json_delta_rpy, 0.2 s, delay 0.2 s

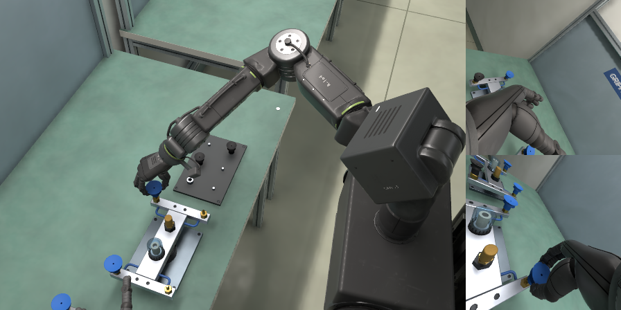R 560 -173 938, 5 -1 -100, 87 49 4, 26, tips 13 18 104, 20 57 105, 5 57 105, -8 36 47, -18 35 42. L 501 179 1135, 63 -77 -6, -69 -60 41, 81, tips 13 10 103, 18 -89 104, 3 -89 105, -11 -90 102, -24 -88 86. Base. Camera 219 430 1942, 14 -59 -79, -97 -24 1

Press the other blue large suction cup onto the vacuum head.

{"right": {"position": {"x": 0.0, "y": 0.0, "z": -0.8}, "grip": 0.13}}
